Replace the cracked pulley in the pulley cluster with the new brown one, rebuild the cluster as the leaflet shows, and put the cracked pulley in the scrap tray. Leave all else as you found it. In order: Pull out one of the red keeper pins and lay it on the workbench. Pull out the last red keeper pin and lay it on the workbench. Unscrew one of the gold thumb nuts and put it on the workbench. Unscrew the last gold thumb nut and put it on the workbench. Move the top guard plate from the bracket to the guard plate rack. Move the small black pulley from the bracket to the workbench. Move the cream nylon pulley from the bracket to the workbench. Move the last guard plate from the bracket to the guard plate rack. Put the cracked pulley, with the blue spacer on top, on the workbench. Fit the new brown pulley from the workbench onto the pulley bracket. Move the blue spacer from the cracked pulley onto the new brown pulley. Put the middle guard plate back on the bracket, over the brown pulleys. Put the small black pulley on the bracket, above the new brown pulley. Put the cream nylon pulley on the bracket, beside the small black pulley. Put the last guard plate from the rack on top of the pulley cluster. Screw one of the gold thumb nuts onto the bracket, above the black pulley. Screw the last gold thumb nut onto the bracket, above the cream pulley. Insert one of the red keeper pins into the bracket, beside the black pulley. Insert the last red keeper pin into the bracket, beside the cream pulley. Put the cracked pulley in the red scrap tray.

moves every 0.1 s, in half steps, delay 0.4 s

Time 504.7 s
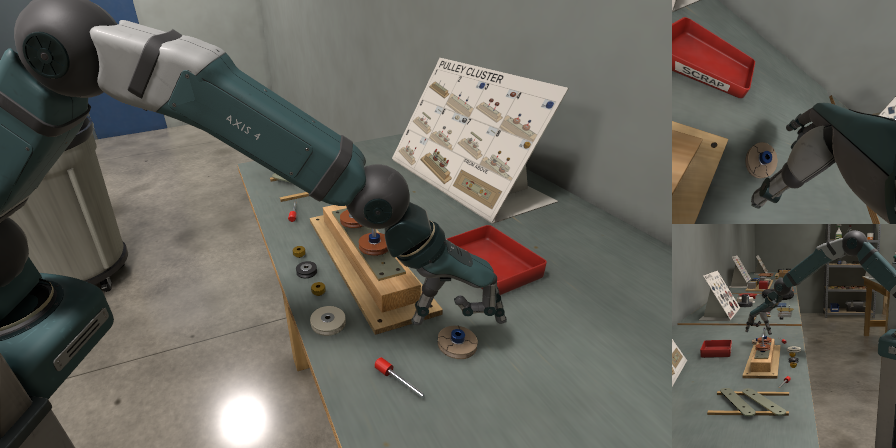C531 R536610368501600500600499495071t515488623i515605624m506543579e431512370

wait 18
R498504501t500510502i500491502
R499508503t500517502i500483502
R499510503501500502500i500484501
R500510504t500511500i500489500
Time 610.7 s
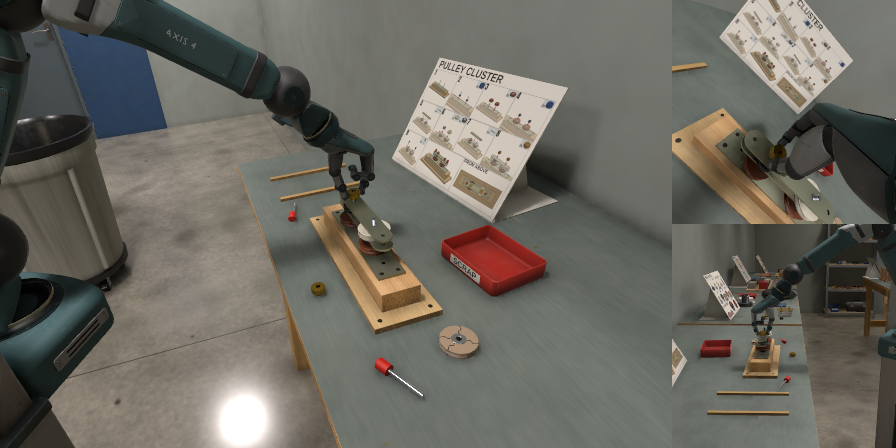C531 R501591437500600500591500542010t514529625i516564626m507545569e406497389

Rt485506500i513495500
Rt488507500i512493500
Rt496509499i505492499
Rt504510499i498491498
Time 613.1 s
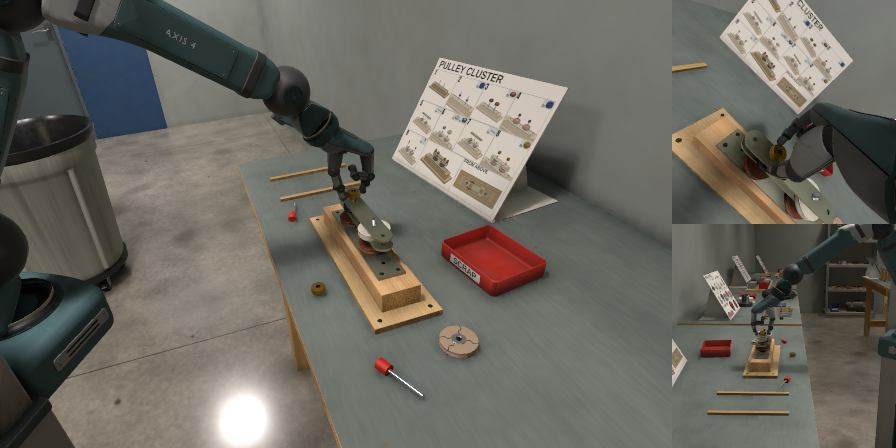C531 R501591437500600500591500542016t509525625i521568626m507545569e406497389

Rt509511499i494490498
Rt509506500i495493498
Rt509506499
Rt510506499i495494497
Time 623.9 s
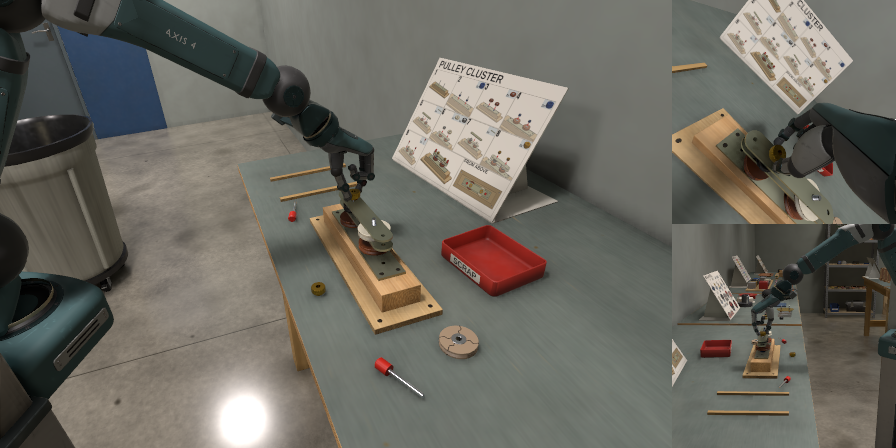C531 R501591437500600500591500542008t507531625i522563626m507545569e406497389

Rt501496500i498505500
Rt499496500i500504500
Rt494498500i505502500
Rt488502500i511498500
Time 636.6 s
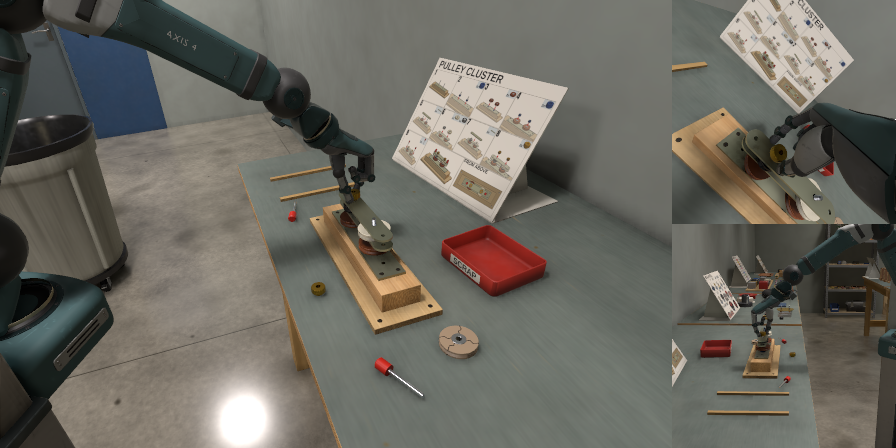C531 R501592437500600500591500542004t500533624i530560625m507545570e407497389

Rt511508497i494492496
Rt512508497i493492496
Rt512509497i494491496
Rt511511497i495490497
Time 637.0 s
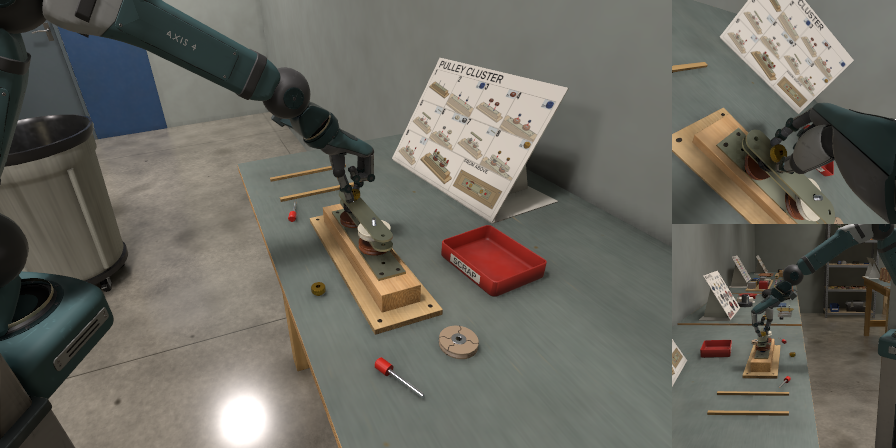C531 R501592437500600500591500542003t502534625i527559626m507545570e406497389

Rt509512497i496489497
Rt508512496
Rt503498499i498502499
Rt501495499i500505499
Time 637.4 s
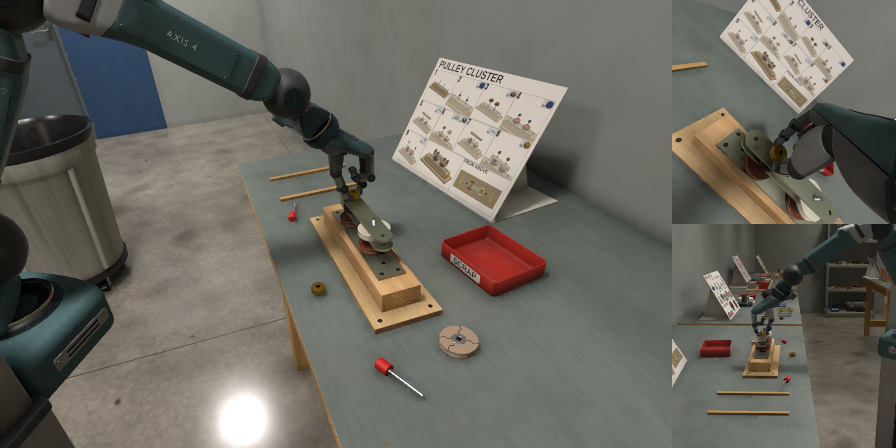C531 R501592437500600500591500542009t509530624i521563626m507545570e407497389

Rt499495500
Rt494498500i506502500
Rt487502500i511498500
Rt485507500i514494500
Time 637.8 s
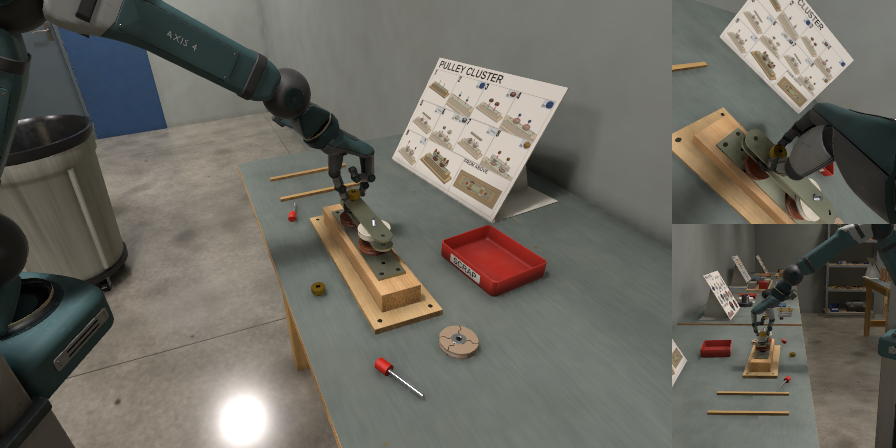C531 R502592437500600500591500542011t515529624i515564626m507545570e407497389

Rt489508500i510492500
Rt497509500i503491500
Rt505511499i496489498
Rt509512499i493488497
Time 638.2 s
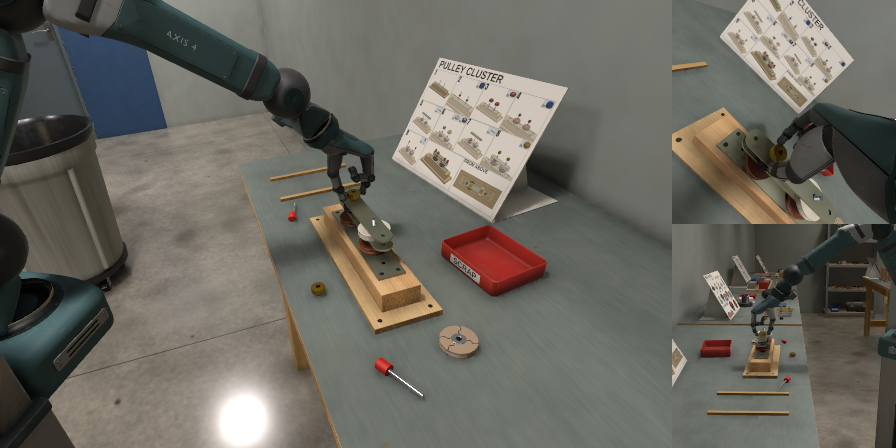C531 R501592437500600500591500542015t506526624i524567625m507545570e407497389

Rt511507500i495492498
Ri495492497
Rt511507499i495493497
Rt511507498i494492496
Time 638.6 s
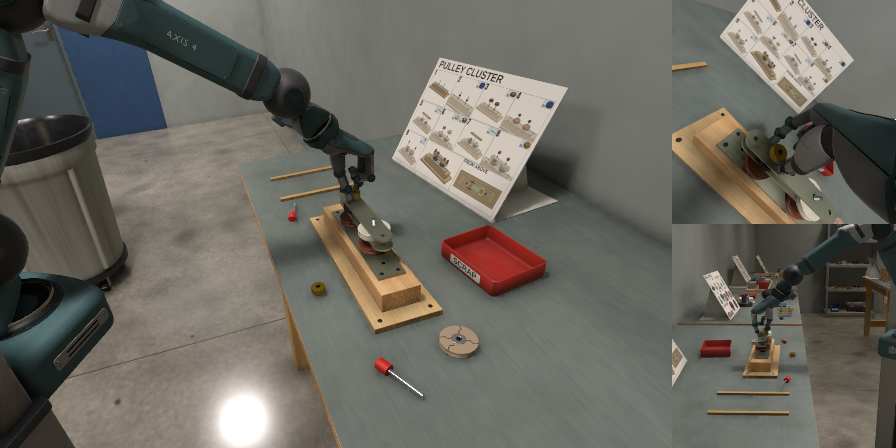C531 R501592437500600500591500542002t500534624i529558625m507545570e407497389

Rt512508497i494492496
Rt512509497i494491496
Rt511510497i494491497
Rt510511497
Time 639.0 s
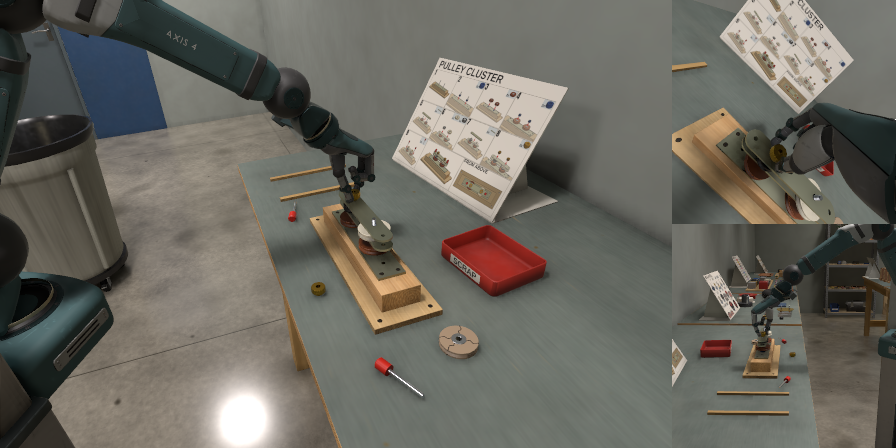C531 R501592437500600500591500542004t503533625i527559626m507545570e406497389

Ri497489497
Rt503499500i498501500
Rt501496499i499504499
Rt500495499i500504499
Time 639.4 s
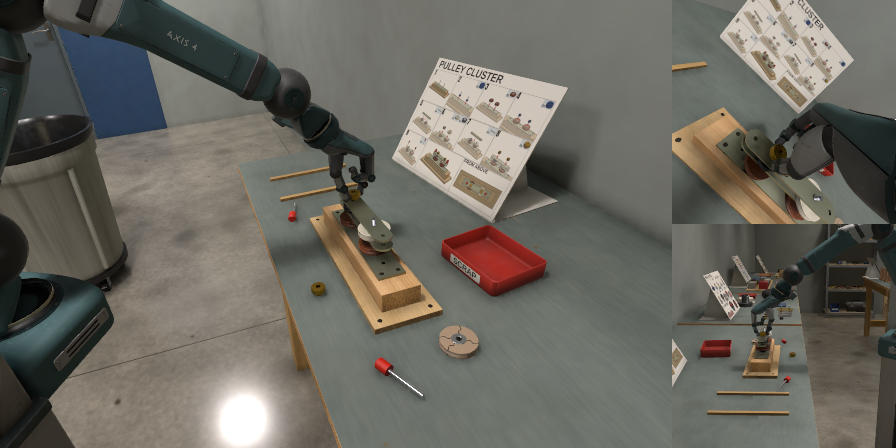C531 R501592437500600500591500542010t511529625i518564626m507545570e407497389

Rt497497500i504503500
Rt490500500i509500500
Rt486505500i514495500
Rt487508500i513493500
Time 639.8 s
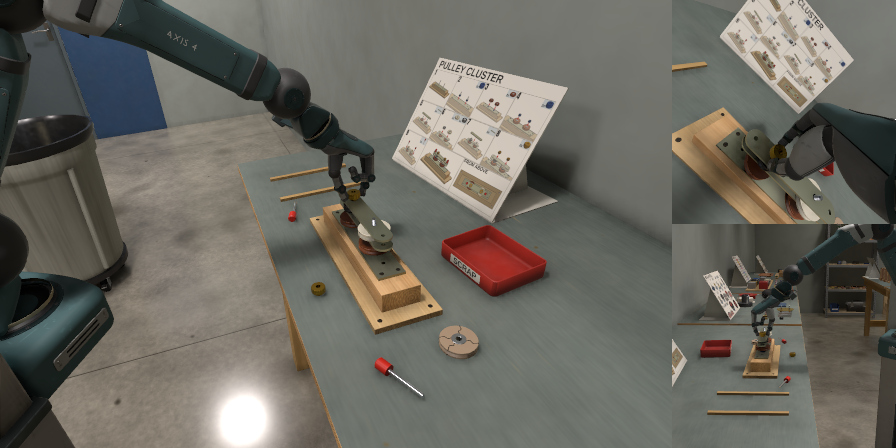C531 R501592437500600500591500542014t515527624i515567625m507545570e407497389

Rt494509500i506492500
Rt502510500i498490499
Rt508512499i493488497
Rt511508499
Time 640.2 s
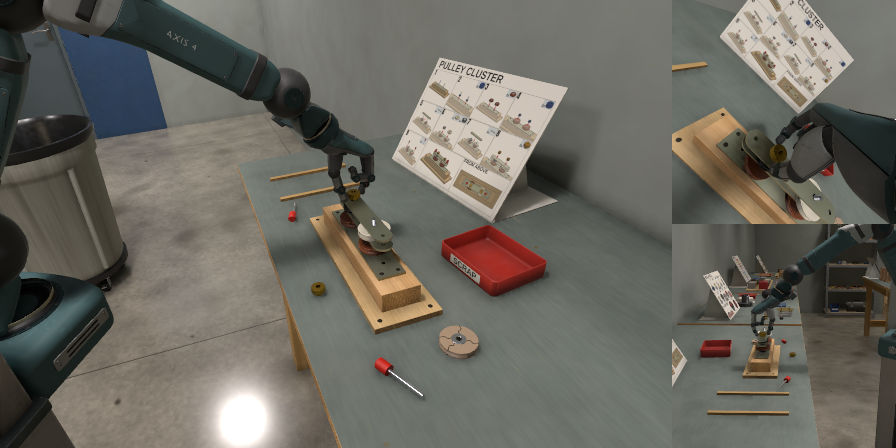C531 R501592437500600500591500542015t506526624i524567625m507545570e407497389

hold
Rt511507499i495493497
Rt511507498i495493497
Rt511508498i494492497
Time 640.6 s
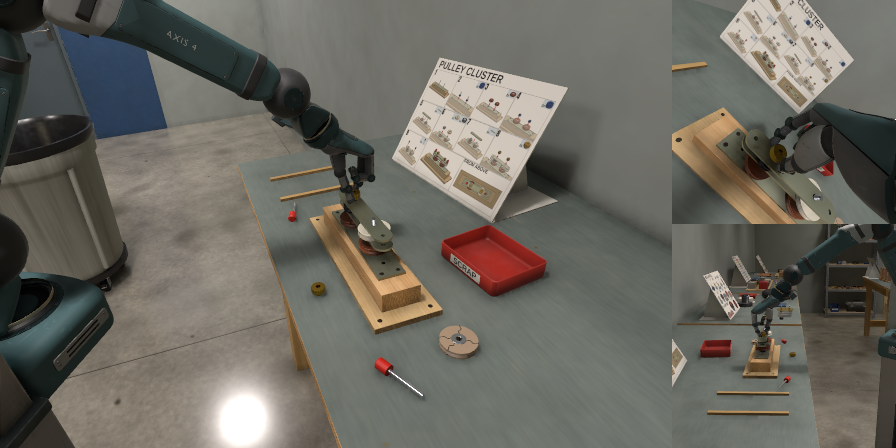C531 R501592437500600500591500542001t501535624i528558625m507545570e406497389

Rt512509497i494492496
Ri494491496
Rt511511496i495490496
Ri496489497
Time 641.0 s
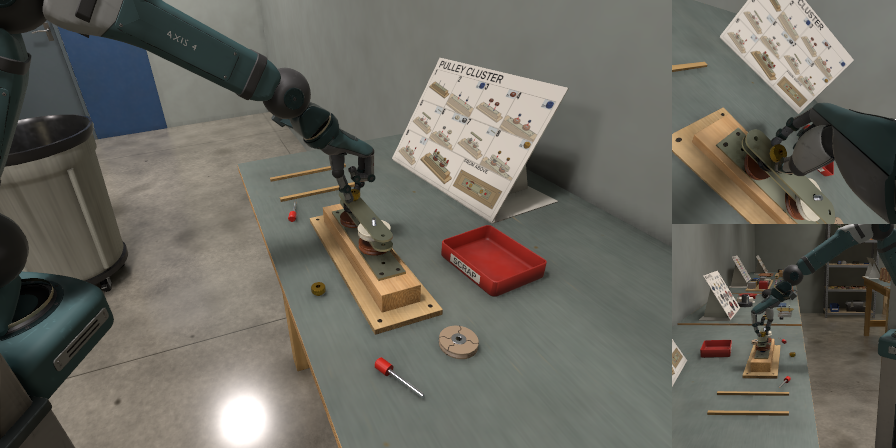C531 R501592437500600500591500542005t505532624i525560626m507545570e407497389

Rt504499500i496501500
Rt503497500i498503500
Rt501495500i499505500
Rt499497500i502503500
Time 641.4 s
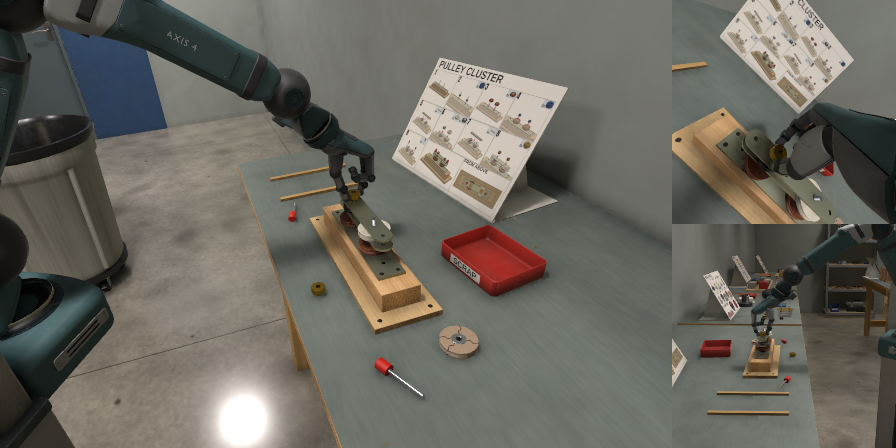C531 R501592437500600500591500542009t511530624i519563626m507545570e407497389

Rt492499500i507501500
Rt487503500i512497500
Rt486507500i514493500
Rt491508500i509492500
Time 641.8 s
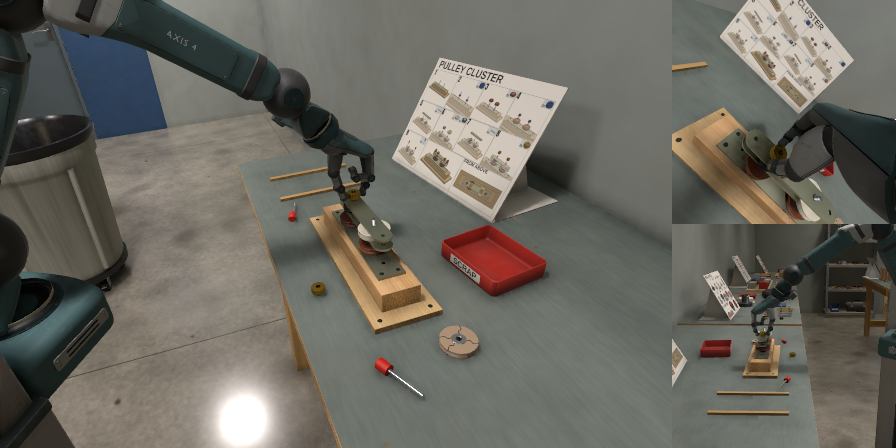C531 R501592437500600500591500542014t515526624i515567626m507545570e407497389

Rt499510500i501491499
Rt506512499i495489497
Rt509512498i493488496
Rt510507499i495492497
